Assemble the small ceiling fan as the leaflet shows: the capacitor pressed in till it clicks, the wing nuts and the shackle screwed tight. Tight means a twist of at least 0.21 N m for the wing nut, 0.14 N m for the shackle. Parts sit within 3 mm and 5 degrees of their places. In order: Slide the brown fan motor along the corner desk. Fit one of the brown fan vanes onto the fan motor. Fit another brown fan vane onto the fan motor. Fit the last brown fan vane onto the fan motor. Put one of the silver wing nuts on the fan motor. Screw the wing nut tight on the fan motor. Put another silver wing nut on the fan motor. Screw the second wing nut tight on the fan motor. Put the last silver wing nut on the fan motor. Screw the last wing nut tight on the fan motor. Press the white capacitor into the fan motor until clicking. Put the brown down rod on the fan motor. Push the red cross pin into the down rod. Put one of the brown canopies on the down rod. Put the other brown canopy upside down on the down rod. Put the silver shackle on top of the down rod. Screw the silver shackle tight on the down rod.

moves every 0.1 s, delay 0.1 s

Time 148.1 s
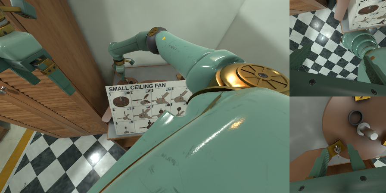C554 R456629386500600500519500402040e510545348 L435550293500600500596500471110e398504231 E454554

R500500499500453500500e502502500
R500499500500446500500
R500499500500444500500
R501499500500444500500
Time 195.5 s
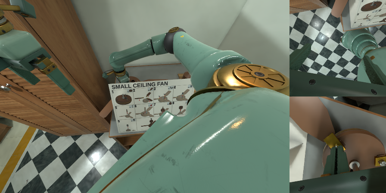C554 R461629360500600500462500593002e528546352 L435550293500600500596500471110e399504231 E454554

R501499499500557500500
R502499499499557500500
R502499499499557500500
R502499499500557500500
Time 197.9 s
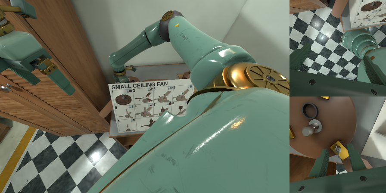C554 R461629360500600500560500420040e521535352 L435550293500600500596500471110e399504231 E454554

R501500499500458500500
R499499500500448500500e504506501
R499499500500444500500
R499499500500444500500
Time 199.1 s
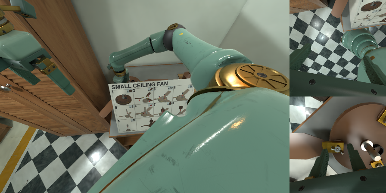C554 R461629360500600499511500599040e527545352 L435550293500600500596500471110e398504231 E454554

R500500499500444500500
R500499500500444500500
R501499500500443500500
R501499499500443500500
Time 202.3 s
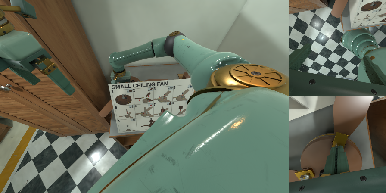C554 R461629360500600500402500520002e529550352 L435550293500600500596500471110e399504231 E454554

R500499500500555500500e497492501
R500499500500555500500
R501499500500555500500
R501499500500555500500
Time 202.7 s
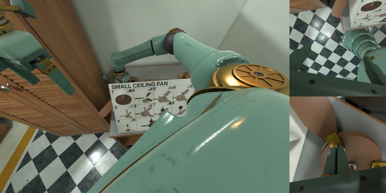C554 R461629360500600500447500585002e528547352 L435550293500600500596500471110e399504231 E454554

R501499500500556500500
R501500500500555500500e495491501
R500500500500555500500
R500500499500555500500
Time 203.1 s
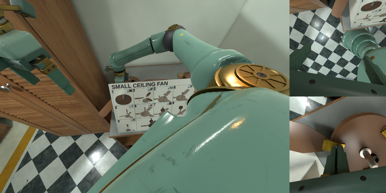C554 R461629360500600500526500597002e526544352 L435549293500600500596500471110e399504231 E454554

R500500499500555500500
R500500500500555500500
R500500500500555500500
R500500500500554500500e495490499
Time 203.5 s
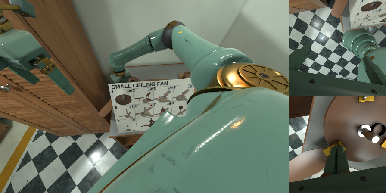C554 R460629360500600500588500547002e525541352 L435549293500600500596500471110e399503231 E454554

R500500500500546500500
R500500500500535500500
R500500500500520500500
R500500500500507500538
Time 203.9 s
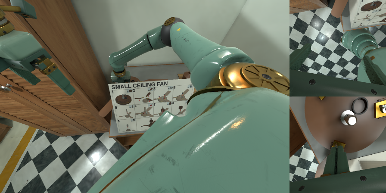C554 R460629360500600500600500497002e523539352 L435550293500600500596500471110e398504231 E454554

hold
hold
hold
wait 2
R500499500500484500500
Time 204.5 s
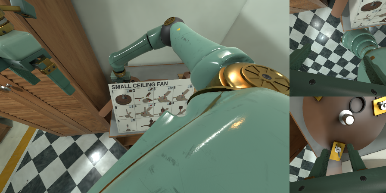C554 R460630360500600500600500496040e523539352 L435550293500600500596500471110e398504231 E454554

R500499500500466500500
R500499499500455500500
R501500498500450500500
R500500499500447500500
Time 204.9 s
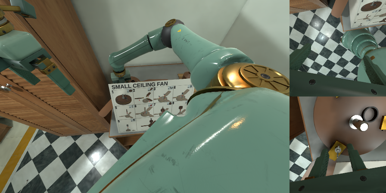C554 R460629360500600500589500545040e525542352 L435550293500600500596500471110e398504231 E454554

R500500500500447500500e502505500
R500499500500447500500
R500499499500447500500
R500500498500447500500
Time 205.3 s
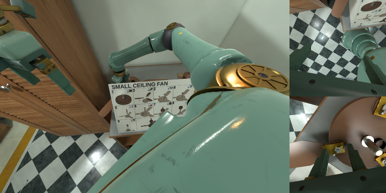C554 R461629360500600500530500595040e526544352 L435550293500600500596500471110e399504231 E454554

R500500499500447500500
R499499499500446500500
R499499498500447500500e500503500
R497501494500449500500
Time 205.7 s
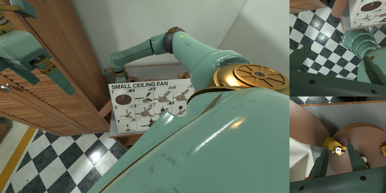C554 R460629359500600500454501589040e527547352 L435550293500600500596500471110e399504231 E454554

R495503491500454500500
R495506491500468500500
R497509493500482500500
R498507496500492501500
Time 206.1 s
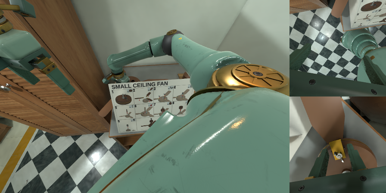C554 R459631356501600500413501549040e525550351 L435550293500600500596500471110e399504231 E454554

R500503499500498500460
hold
hold
hold
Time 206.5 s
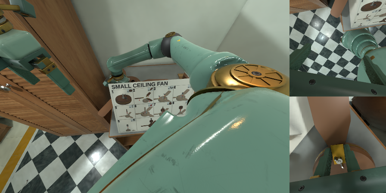C554 R458632356501600499411501546027e525551351 L435550293500600500596500471110e399504231 E454554

hold
hold
R500499500501499501514
hold
hold
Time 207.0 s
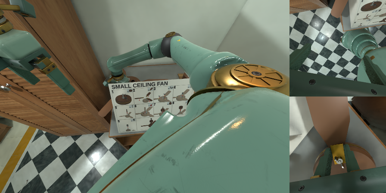C554 R458632356500600500411500546041e525550351 L435550293500600500596500471110e399504231 E454554

hold
R501497501500495500500
R503493504500487500500
R505491507500477500500
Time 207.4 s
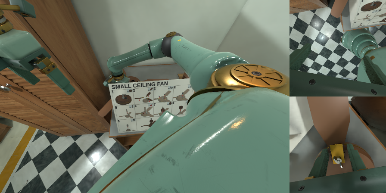C554 R459632356500600500409500541040e526550351 L435550293500600500596500471110e399504231 E454554

R506492510500469500500
R505495509500473500500
R503498505500486500500
R501499501500497500460
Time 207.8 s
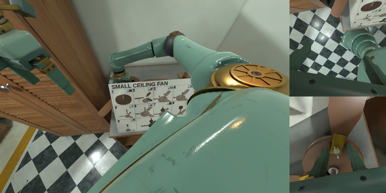C554 R461629360500600500400500505040e529550352 L435550293500600500596500471110e399504231 E454554

hold
hold
hold
R500500499500507500500
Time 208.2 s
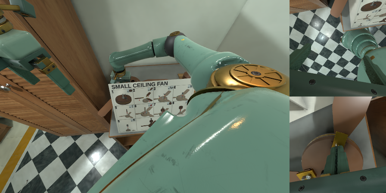C554 R461629360500600500400500504002e529550352 L435550293500600500596500471110e399504231 E454554

R500499499500519500500
R500499499500532500500e498493501
R500499499500543500500
R500499499500549500500
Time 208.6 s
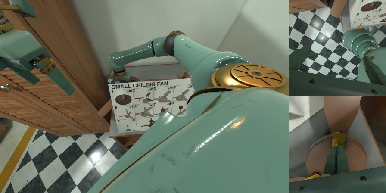C554 R461629360500600500407500538002e528548352 L435549293500600500596500471110e399504231 E454554

R500500499500551500500
R499500499500552500500
R499499499500552500500
R498499500500552500500e495492500
